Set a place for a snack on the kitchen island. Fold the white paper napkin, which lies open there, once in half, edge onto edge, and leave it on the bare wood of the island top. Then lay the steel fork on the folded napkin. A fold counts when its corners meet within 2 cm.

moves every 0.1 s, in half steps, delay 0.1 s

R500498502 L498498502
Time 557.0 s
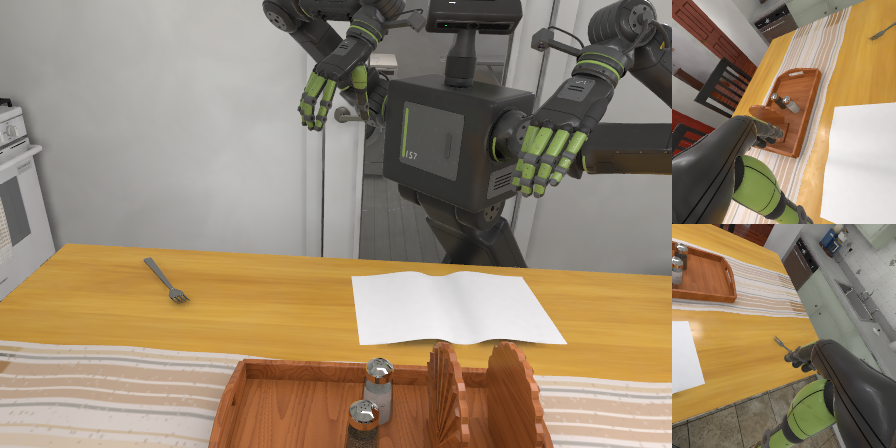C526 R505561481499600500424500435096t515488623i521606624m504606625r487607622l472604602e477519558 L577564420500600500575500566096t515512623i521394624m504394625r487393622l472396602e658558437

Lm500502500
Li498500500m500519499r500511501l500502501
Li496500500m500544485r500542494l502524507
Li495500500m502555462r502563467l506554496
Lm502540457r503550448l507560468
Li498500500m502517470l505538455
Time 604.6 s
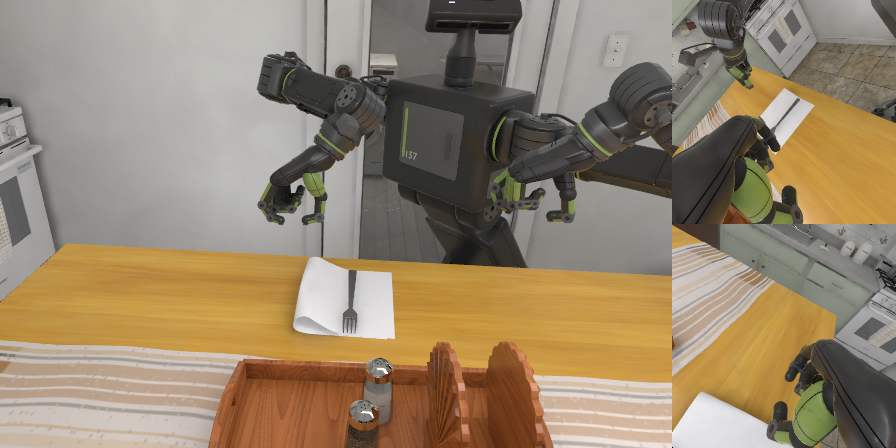C526 R484597443499597476400500505015t517526607i517568608m506544574r490540566l479539559e476552522 L575582421500600501591500459029t516483606i516422608m506457574r490460566l478461560e654572431

R494494504
hold
hold
hold
hold
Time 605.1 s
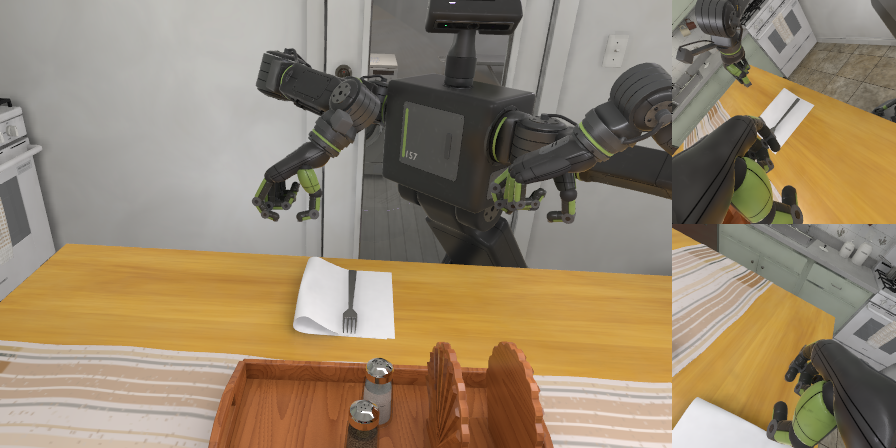C526 R483596443499597476400500505015t517526607i517568608m506544574r490540566l479539559e475550523 L575582420500600501591500459029t516483606i516422608m506457574r490460566l478461560e654572431

hold
hold
hold
hold
hold
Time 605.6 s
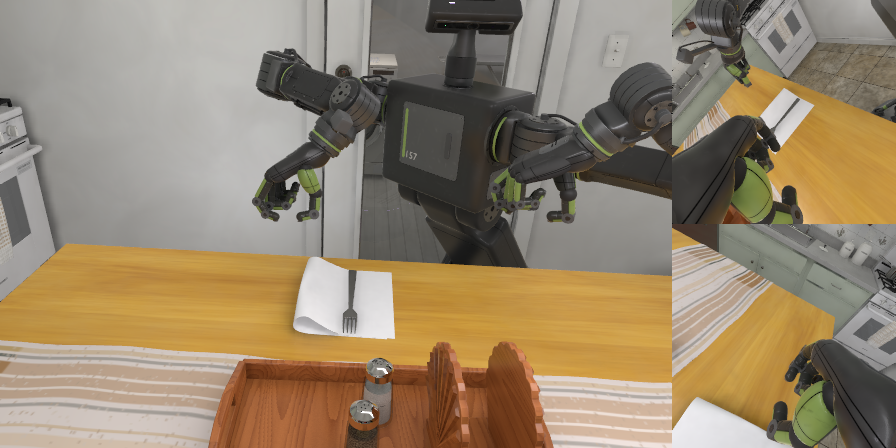C526 R483596443499597476400500505015t517526607i517568608m506544574r490540566l479539559e475551523 L575582421500600501591500459029t516483606i516422608m506457574r490460566l478461560e654572431

hold
hold
hold
hold
hold
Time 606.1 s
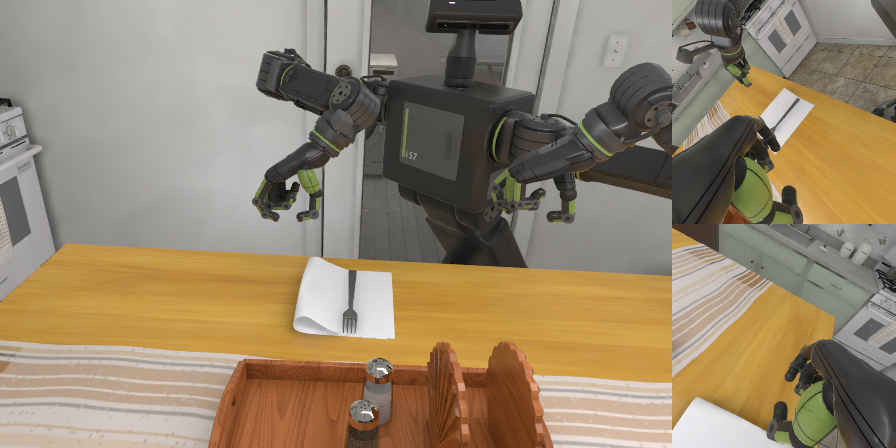C526 R483596443499597476400500505015t517526607i517568608m506544574r490540566l479539559e475551523 L575582421500600501591500459029t516483606i516422608m506457574r490460566l478461560e654572431

hold
hold
hold
hold
hold
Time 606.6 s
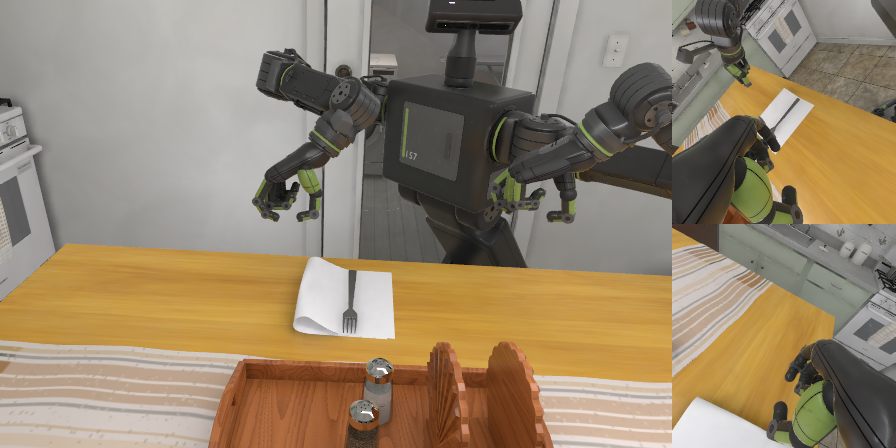C526 R483596443499597476400500505015t517526607i517568608m506544574r490540566l479539559e475551523 L575582421500600501591500459029t516483606i516422608m506457574r490460566l478461560e654572431

done
